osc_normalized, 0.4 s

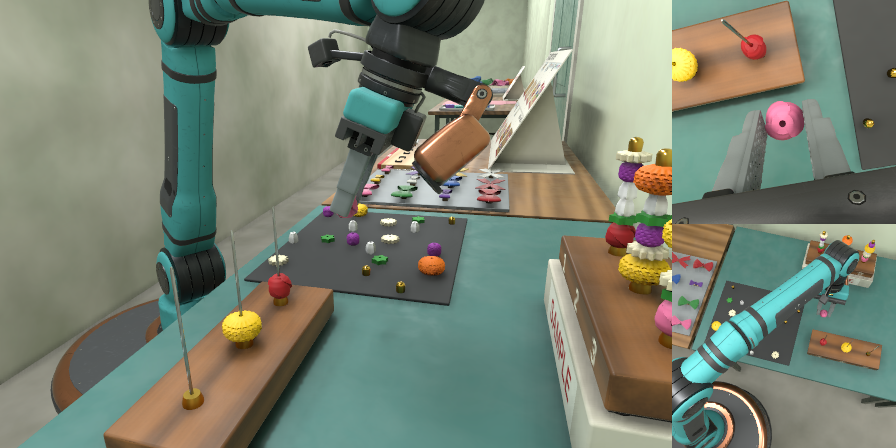R 517 -489 161, -37 6 -93, 16 99 1, 28. Camera 583 -982 301, -15 93 -32, 99 15 -4

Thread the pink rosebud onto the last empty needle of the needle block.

[-0.251, -0.537, 0.132, 0.000, 0.000, 0.000, 0.53]
